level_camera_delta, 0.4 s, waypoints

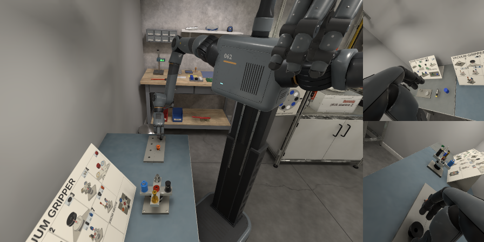R -102 638 906, 0 100 -1, 3 -1 -100, 46, tips 16 16 123, 26 78 125, 6 78 125, -13 40 66. L 177 41 264, 0 100 0, 74 0 67, 96, tips 17 13 122, 29 -106 123, 6 -107 125, -18 -107 121. Base. Camera 700, 2 51 86, 100 -4 0

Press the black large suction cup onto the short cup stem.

R501501499500499500499t500501500i500500500m500500500r500501499 L501500499 B500500500
